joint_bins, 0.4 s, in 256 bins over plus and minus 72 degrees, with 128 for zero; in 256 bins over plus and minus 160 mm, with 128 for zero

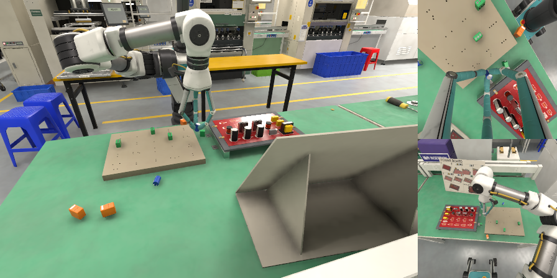R joints 130 32 -85 105 120 -103 -31, 580 -67 66, -17 0 -98, -32 95 5, 10, tips 0 -11 199, 11 5 199, -11 5 199. Torso joints 112. Base. Camera 1189 -218 398, -81 26 -53, 30 95 0

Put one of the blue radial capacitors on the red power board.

126 118 132 127 134 129 81 0 128 128 128 128 128 128 128 128 128 128 128 128 128
